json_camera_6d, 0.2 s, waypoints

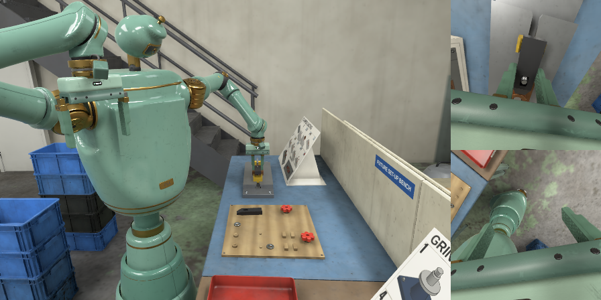R -262 -31 625, 5 96 28, -64 24 -73, 110. L 158 85 1457, 4 96 29, -99 1 10, 30. Base. Camera 588, -4 -96 -28
{"right": {"position": [-0.262, -0.031, 0.625], "rotation": [0.764, 0.149, -0.628, -0.644, 0.244, -0.725], "gripper": 0.110}, "left": {"position": [0.158, 0.085, 1.457], "rotation": [-0.097, 0.288, -0.953, -0.994, 0.012, 0.105], "gripper": 0.030}, "base": [0.000, 0.000, 0.000]}

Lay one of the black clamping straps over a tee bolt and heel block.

{"right": {"position": [-0.262, -0.031, 0.625], "rotation": [0.764, 0.149, -0.628, -0.644, 0.244, -0.725], "gripper": 0.110}, "left": {"position": [0.158, 0.089, 1.458], "rotation": [-0.096, 0.287, -0.953, -0.994, 0.013, 0.104], "gripper": 0.019}, "base": [0.000, 0.000, 0.000]}
